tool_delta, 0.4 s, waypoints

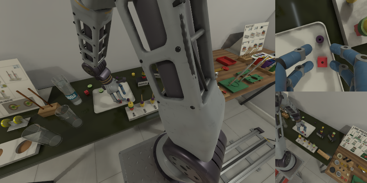R -103 461 365, 34 94 4, 12 0 -99, 32, tips 18 -24 147, 18 24 147, -18 24 147, -18 -23 147. Base. Head -21 48. Camera 519, 0 75 66, 100 0 0

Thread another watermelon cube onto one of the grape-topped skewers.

R491503524499500501499t500500500i500500500m500500499r500500500 B500500500
